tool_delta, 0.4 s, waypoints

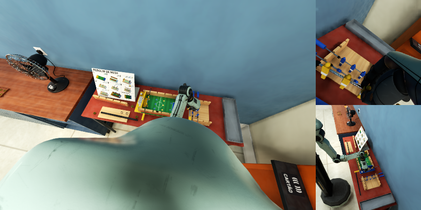R 276 808 408, -11 99 4, 97 11 -20, 6, tips 19 43 148, 30 68 150, 8 67 150, -13 51 67. Base. Head 20 62. Camera 985, 0 88 47, 100 0 0

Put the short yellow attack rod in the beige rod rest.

R501654529507502501494t501517494i498491497m500492497r500500500 B500500500
